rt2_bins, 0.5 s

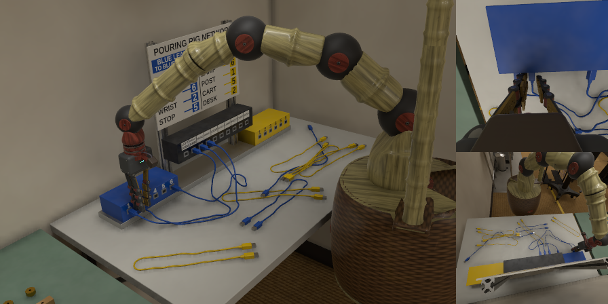R 754 184 72, 0 0 -100, -27 -96 0, 21. Base. Camera -66 1212 864, 40 -80 -44, -90 -42 -6

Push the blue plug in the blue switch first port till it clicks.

0 131 151 133 128 128 128 215 128 128 128
